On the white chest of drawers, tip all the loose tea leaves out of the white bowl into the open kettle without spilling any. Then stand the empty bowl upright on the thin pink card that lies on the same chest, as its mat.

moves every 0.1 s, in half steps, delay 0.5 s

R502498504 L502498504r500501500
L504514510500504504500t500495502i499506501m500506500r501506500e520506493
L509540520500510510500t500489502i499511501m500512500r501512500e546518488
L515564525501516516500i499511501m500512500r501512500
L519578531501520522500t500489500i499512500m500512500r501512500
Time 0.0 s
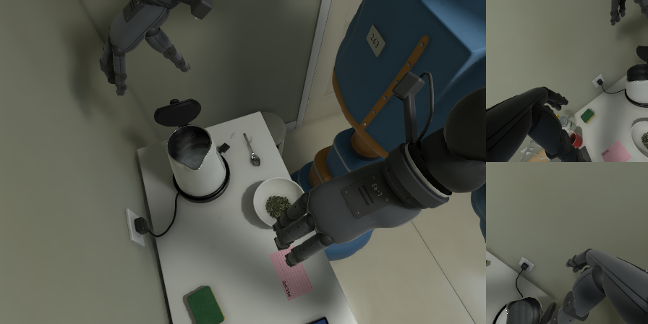C563 R455596345500600500405500468096t517487622i529606624m506607625r482607621e502571425 L522598278500600500595500532096t517513622i529394623m506393625r482393621e591601248

L521586535501522522500t500490500i499512500m500512500r501512500
L519592535503522522500t500490500i499511500m500512500r501512500
L517594535503524524500t500489500i499511500m500512500r501512500
L517594537501524524500t500490500i500505500m500505500r500505500
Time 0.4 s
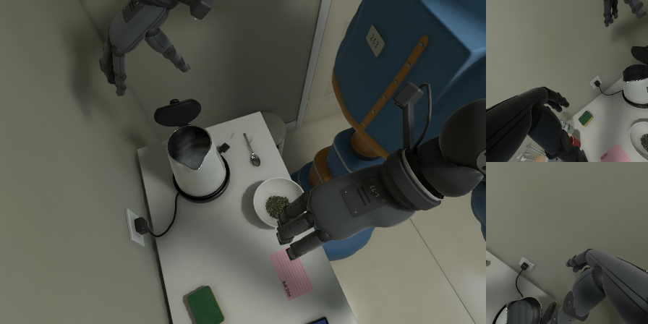C563 R455596345500600500405500468096t517487622i529606624m506607625r482607621e502571425 L523607281493600500597507525083t517503624i528405625m506404625r483404621e600605246

L519594537501522524500t500491500i500505500m500505500r500505500
L521598535503522524500t500499500m500502500
L521600537503524522500t500489498i499510499m500506499
L519600537503524522500t500498500i500501500m500502500
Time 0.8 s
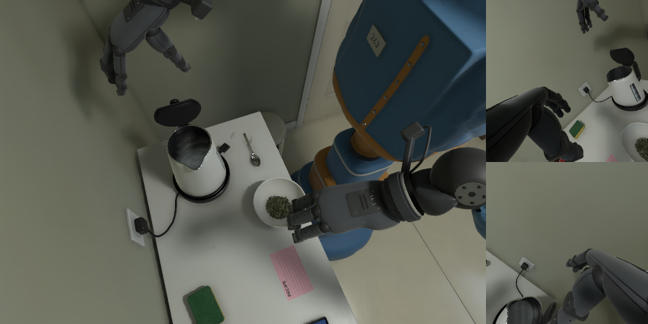C563 R455596345500600500405500468096t517487622i529606624m506607625r482607621e502571425 L527630289474596505596526506052t517489624i527421625m506420625r485421621e624608245

L521598537503524524500t500492499i500504500m500503500
L525596535501524522500t500503500i500496500m500499500
L525592533501522522500t500503500m500499500
L521590535501522522500
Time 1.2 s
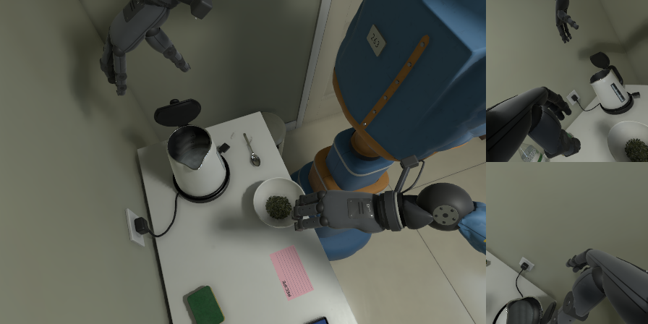C563 R455596345500600500405500468096t517487622i529606624m506607625r482607621e502571424 L530652297459590512590542489038t517480623i526427625m506425624r485424621e636606246

L519580531501520518500i500499500
L517568527501516516500
L511544520500510510500
L504516510
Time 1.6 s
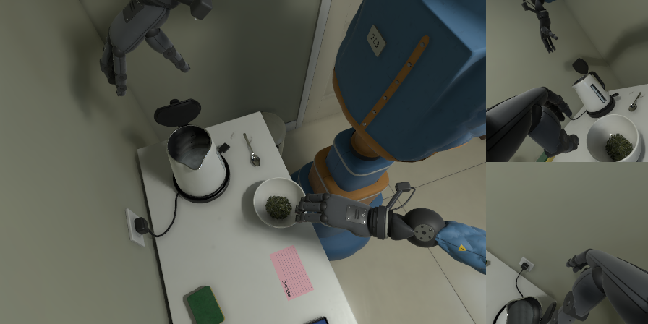C563 R455596345500600500405500468096t517487622i529606624m506607625r482607621e502571424 L535673304447582521578557475040t517481623i526425625m506424624r485424621e645624255

hold
hold
hold
hold
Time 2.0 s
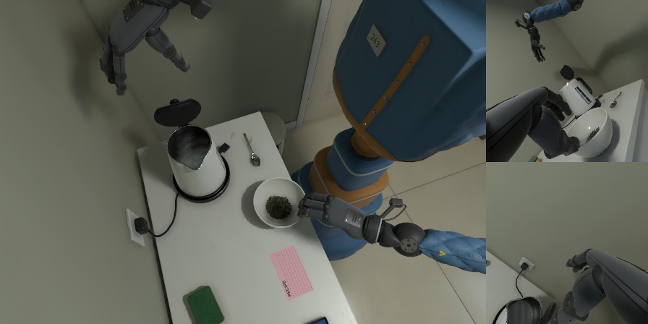C563 R455596345500600500405500468096t517487622i529606624m506607625r482607621e502571424 L537686309441576527569565468041t517482623i526424625m506424624r485424621e649637266

L502494504
hold
hold
L502496502
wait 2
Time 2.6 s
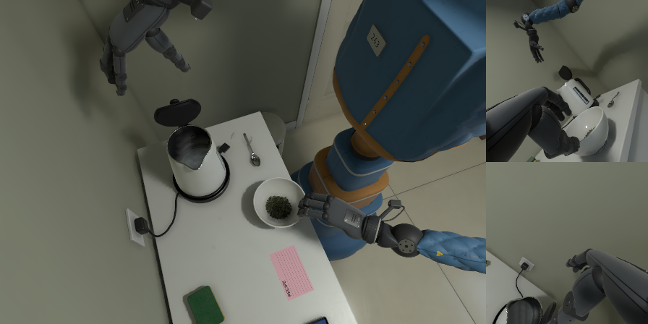C563 R455596345500600500405500468096t517487622i529606624m506607625r482607621e502571424 L537686309442576527569564468041t517482623i526424625m506424624r485424621e649637265

L496518506
L490538510
L488548512
L488552512
L488550512
L490544510
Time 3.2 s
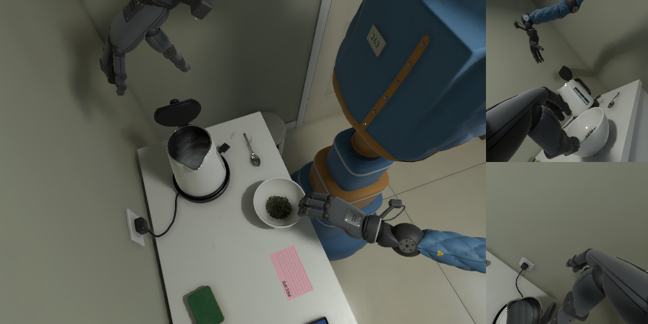C563 R455596345500600500405500468096t517487622i529606624m506607625r482607621e502571424 L537687310442577527570564468041t517482623i526424625m506424624r485424621e648638266

L492536508
L494526506
L498514504
hold
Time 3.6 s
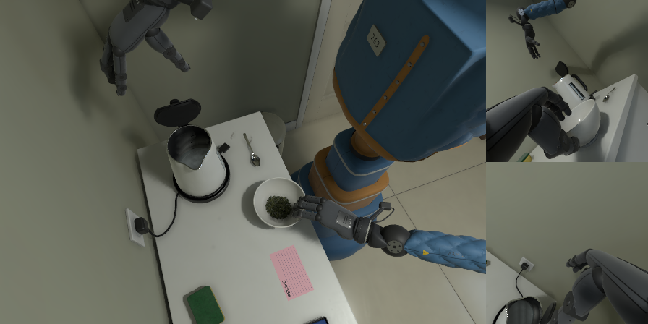C563 R455596345500600500405500468096t517487622i529606624m506607625r482607621e502571424 L534698312442576527569564468041t517482623i526424625m506424624r485424621e644646272

hold
hold
Lt500495500i500505500m500505500r500505500
hold
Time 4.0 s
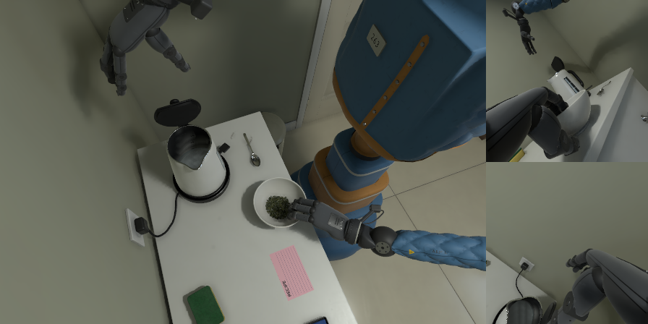C563 R455596345500600500405500468096t517487622i529606624m506607625r482607621e502571424 L532705313442576527569565468041t517482623i526424625m506424624r485424621e642650275

Li500505500m500505500r500505500
Lt500496500i500505500m500505500r500505500
Li500504500m500505500r500505500
Lt500497500i500505500m500505500r500505500
Lt500496500i500505500m500505500r500505500
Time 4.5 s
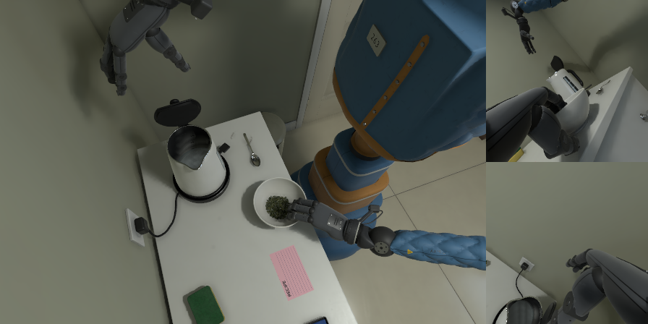C563 R455596345500600500405500468096t517487622i529606624m506607625r482607621e502571424 L532705313442577527569564468035t517479623i526428625m506428624r485428621e642650275

Lt500496500i500505500m500505500r500505500
Lt500496500i500505500m500505500r500503500
Lt500496500i500505500m500505500r500500499
Lt500496500i500505500m500505500
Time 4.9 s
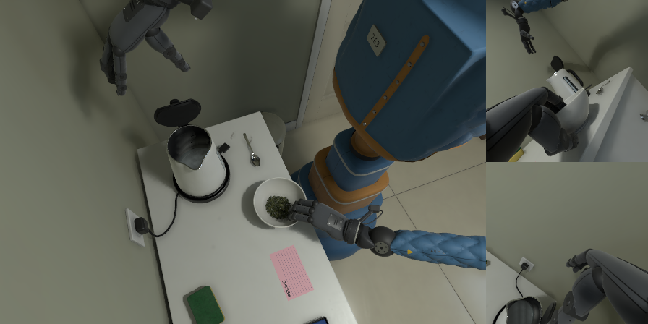C563 R455596345500600500405500468096t517487622i529606624m506607625r482607621e502571424 L532705313442577527569564468026t517476623i525432625m506433624r486433621e642650275

Lt500496500i500505500m500505500
Lt500496500i500505500m500505500
Lt500496500i499505500m500500499r500499500
Lt500496500i500500499m500499500
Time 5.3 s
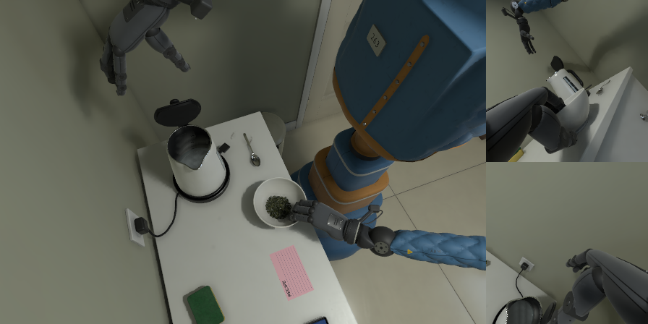C563 R455596345500600500405500468096t517487622i529606624m506607625r482607621e502571424 L532705313442576527569564468015t517471624i525439625m506440625r486436621e642650275

Lt500496500i500500499
Lt500496500
Lt500496500
Lt500496500i500501500
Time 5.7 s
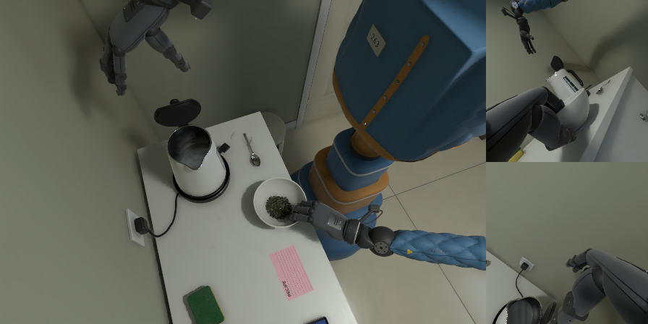C563 R455596345500600500405500468096t517487622i529606624m506607625r482607621e502571424 L532705313442576527569564468005t517466624i524444625m506444625r486435621e642650275

Lt500495498i500503499m500503499
Lt502484493i499510496m500506497r500502500
Lt503475487i499516493m500509495r500503499
L500492502t504473486i499517492m500510495r500504499
L500484502t504474487m500509496
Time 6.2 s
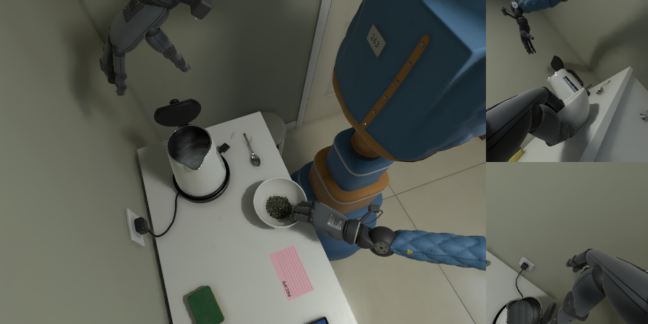C563 R455596345500600500405500468096t517487622i529606624m506607625r482607621e502571424 L532705313442577527570564468001t517460623i524443625m506443625r486434621e642650275

L500474502
L502464502i499516493
L502454504
L502450502500502502500
L502460502
L500480502
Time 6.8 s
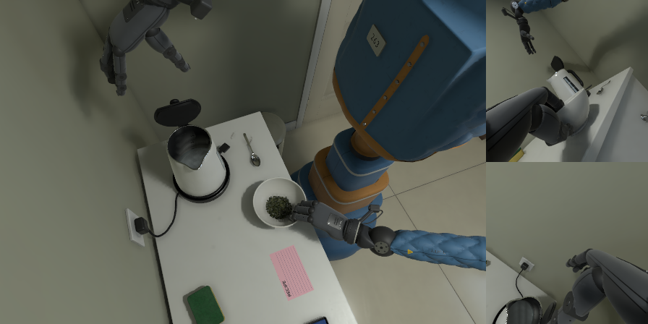C563 R455596345500600500405500468096t517487622i529606624m506607625r482607621e502571424 L532703313442577527570564468000t517459622i524444624m506444624r486436620e642649274

hold
hold
hold
L496468506494492508500
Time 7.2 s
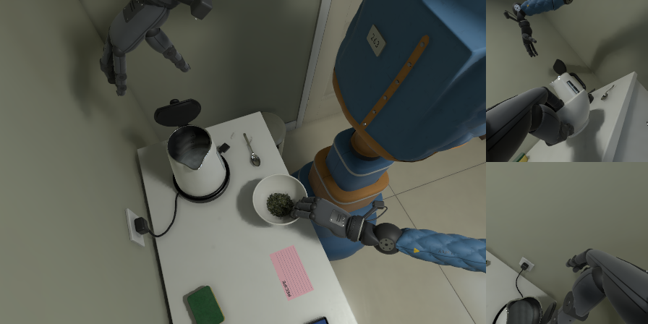C563 R455596345500600500405500468096t517487622i529606624m506607625r482607621e502571424 L532695313442577527569564467000t517459622i524444624m506444624r486436620e643644269

L490442510486484513500
L487426517481478515500
L485420519479476517500
L483418519477476517500e505526534
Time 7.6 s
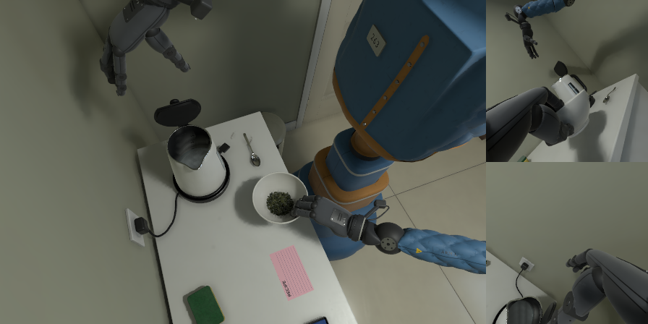C563 R455596345500600500405500468096t517487622i529606624m506607625r482607621e502571424 L532694313442577527569564467000t517459623i524444624m506444624r486436620e643644269

L481420517477474515500e489530532
L475424515476472513500e475540541
L467430515476474513500e460548548
L457436516474474511500e440550552
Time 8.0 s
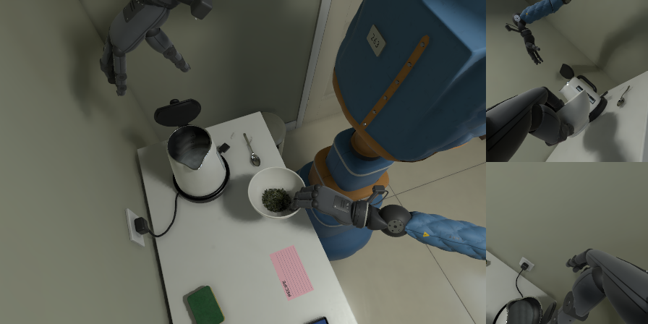C563 R455596345500600500405500468096t517487622i529606624m506607625r482607621e502571424 L528680314432573508568566469000t517459623i524444624m506444624r486436620e648648276

L449442516474476509500e422550555
L437452516472478507500
L429462517470478505500
L425466519470478505500
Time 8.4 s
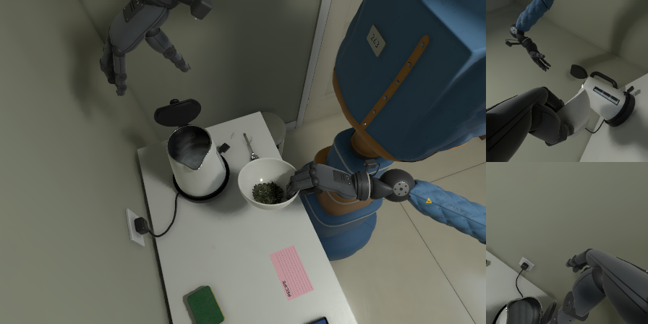C563 R455596345500600500405500468096t517487622i529606624m506607625r482607621e502571424 L521663316427565477569567470000t517459623i524445624m506444624r486436621e643656283

L423472521470478503500
L421474521468480503500t506474487r500504499e391502542
L421474519468480503500e382482508
L427478517468480503500e390472504
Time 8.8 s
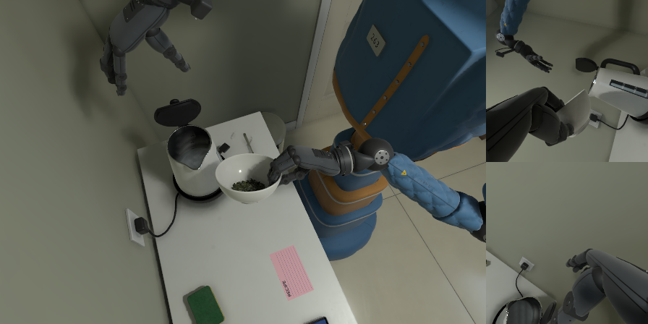C563 R455596345500600500405500468096t517487622i529606624m506607625r482607621e502571424 L506653318432554451572562469000t517459623i524445624m506444624r486435621e624666296

L435480516468482501500e411474521
L453484524468488499500
L471486529466490497500
L485492531464492495500
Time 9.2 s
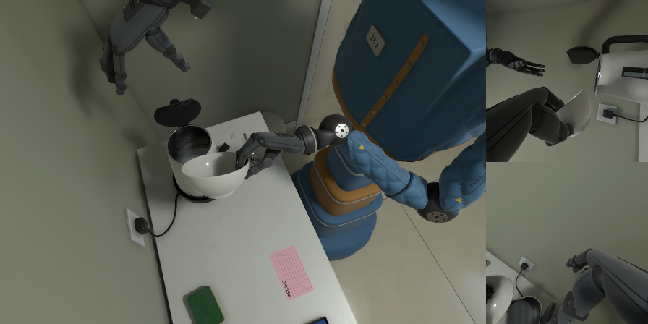C563 R455596345500600500405500468096t517487622i529606624m506607625r482607621e502571424 L488648322441539429577555467000t517459623i524445624m506444624r486435621e600667306

L495492530464496495500r500505498
L499494528466496495500
L499492524468496497500
L501492520472498497500
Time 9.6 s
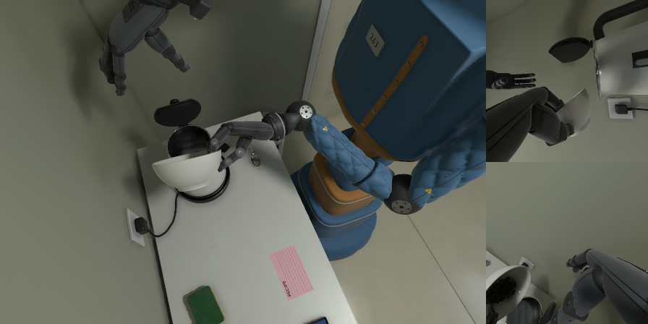C563 R455596345500600500405500468096t517487622i529606624m506607625r482607621e502571425 L479645325449523417581546463000t517459623i524445624m506444624r486435621e584662312

L501494516474498497500
L500492510476496497500
L500492510478496499500
L500492510478496499500
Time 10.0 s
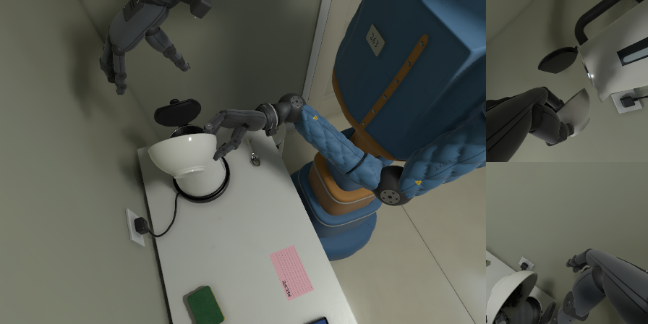C563 R455596345500600500405500468096t517487622i529606624m506607625r482607621e502571425 L477643332453500412584530455000t517459623i524445624m506444624r486436621e580661315

L502494512478496499500
L502494512478496499500
L500492510476496499500
L500492510476496499500e484492497
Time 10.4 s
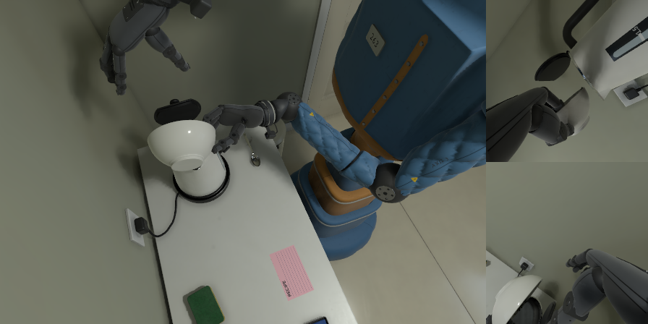C563 R455596345500600500405500468096t517487622i529606624m506607625r482607621e502571425 L477642334455487412586521453000t517459623i524445624m506444624r486436621e578660316

L500494512478496499500e486492497
L500494510478496497500
L500494512478496499500
L500496512478496499500
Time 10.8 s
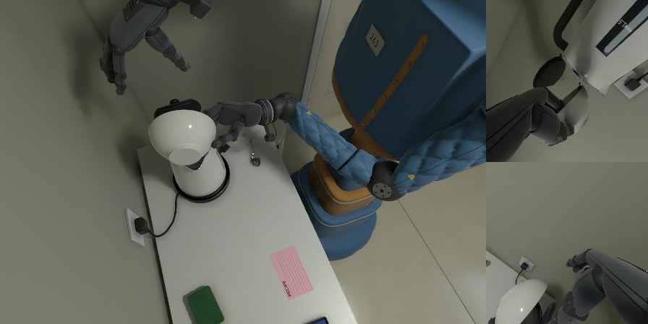C563 R455596345500600500405500468096t517487622i529606624m506607625r482607621e502571425 L477641337457473414588511453000t517459623i524445624m506444624r486436621e577659317

L500496510478498499500i499514494
L500496510476498501500
L500498508476496501500
L500498510478496499500
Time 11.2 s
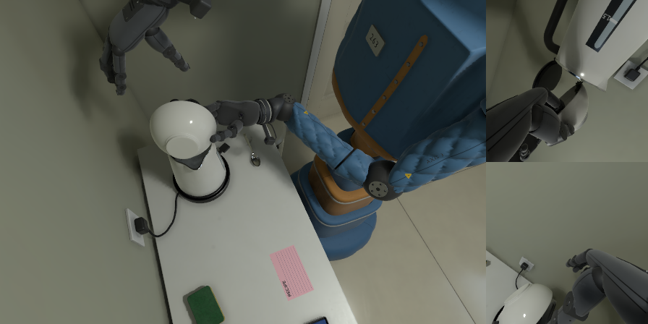C563 R455596345500600500405500468096t517487622i529606624m506607625r482607621e502571425 L476640339459459418589501455000t517459623i524446624m506444624r486436620e575658317

L502496510478496499500
L502498508478498501500
L502498506480498501500
L502498504488498500500
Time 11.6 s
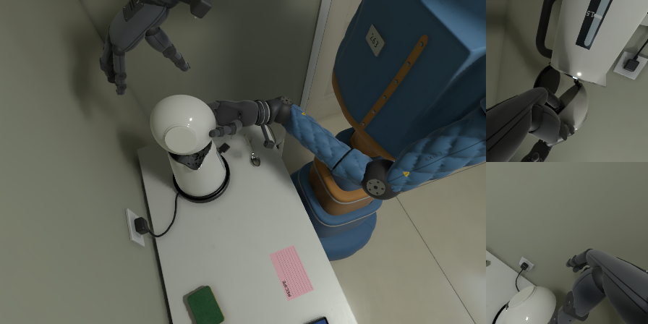C563 R455596345500600500405500468096t517487622i529606624m506607625r482607621e502571425 L476640342461444427590490458000t517459623i524445624m506444624r486436620e573657317

hold
hold
hold
hold
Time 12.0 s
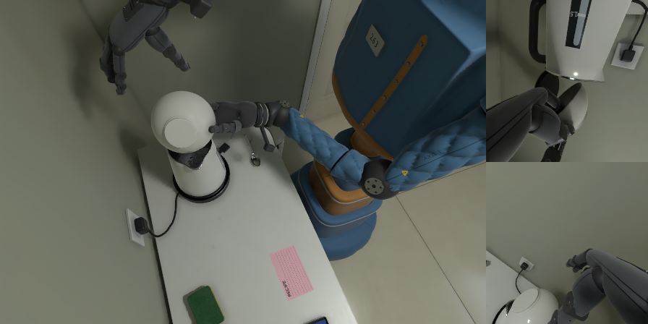C563 R455596345500600500405500468096t517487622i529606624m506607625r482607621e502571425 L475640344461435435591484462000t517459623i524445624m506444624r486436620e572656317

hold
L504496498
hold
L504496498
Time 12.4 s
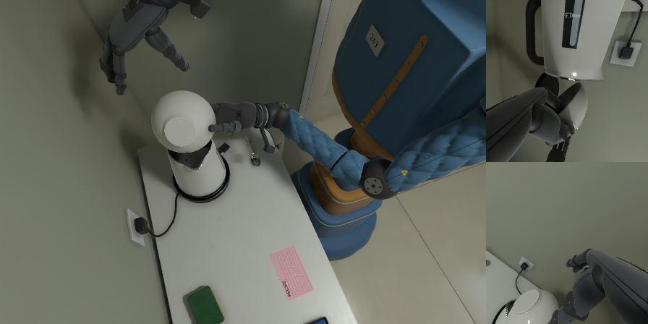C563 R455596345500600500405500468096t517487622i529606624m506607625r482607621e502571425 L475640345461434436591483462000t517459623i524445624m506444624r486437620e572656317

hold
hold
hold
hold
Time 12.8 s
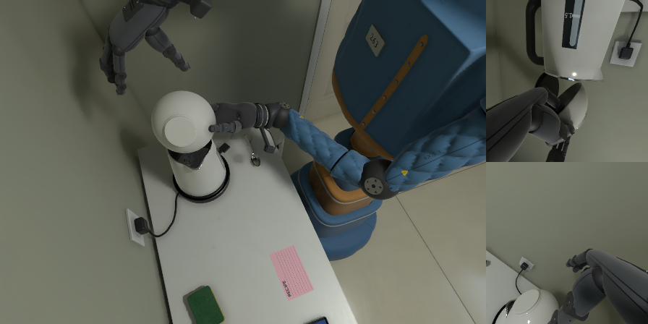C563 R455596345500600500405500468096t517487622i529606624m506607625r482607621e502571425 L475640344461434436591483462000t517459623i524445624m506444624r486437620e572656317

hold
L506494488514502503500
L507492474530504503500
L509488466540506505500
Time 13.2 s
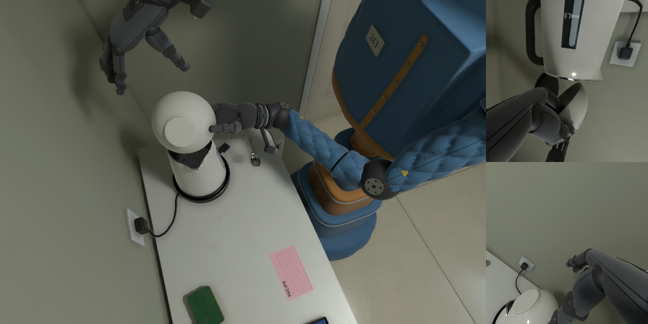C563 R455596345500600500405500468096t517487622i529606624m506607625r482607621e502571425 L476640344461434436591483462000t517459623i524445624m506444624r486437620e572656316

L513488464546506506500
L521494461548504508500
L531500459546498512500
L542508458545490516500e522512499
